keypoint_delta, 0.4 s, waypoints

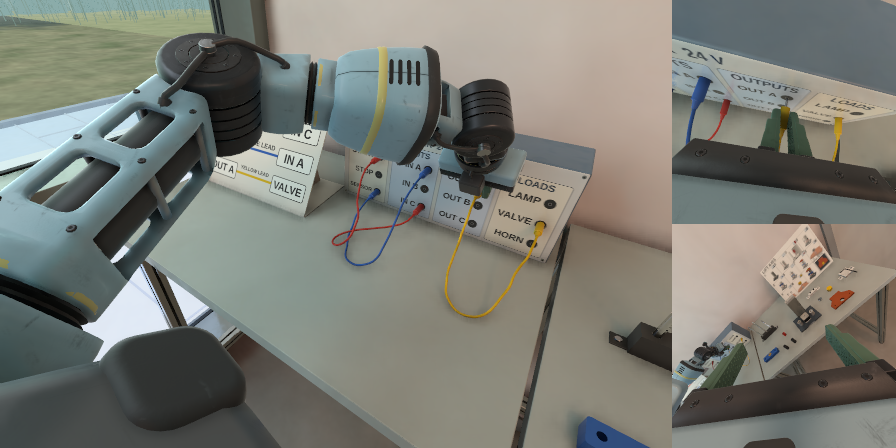R 327 11 -328, 61 42 67, 53 42 -74, 110. L 256 292 502, 38 77 52, 81 -1 -58, 11. Base. Head 45 36. Camera 423, 0 59 81, 100 0 0

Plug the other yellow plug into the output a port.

R500500500 L504500506491500508510500495 B500500500
